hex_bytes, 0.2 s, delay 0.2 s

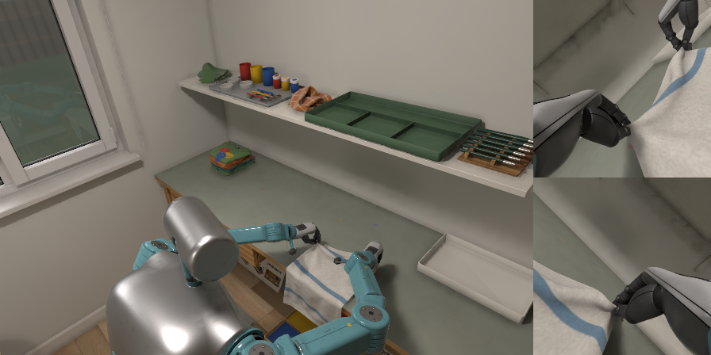R 316 1006 988, 27 91 32, 58 -42 70, 0, tips 14 43 124, 22 48 125, 5 49 125. L 109 1020 1127, 36 91 22, -77 42 -48, 0, tips 15 -46 122, 22 -57 126, 5 -47 121. Base. Camera 1875, -5 52 85, 100 9 0

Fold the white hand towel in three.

800800800800800800FFF800800800800800800800800800800800800800800800FFF800800800800800800800800800800800800
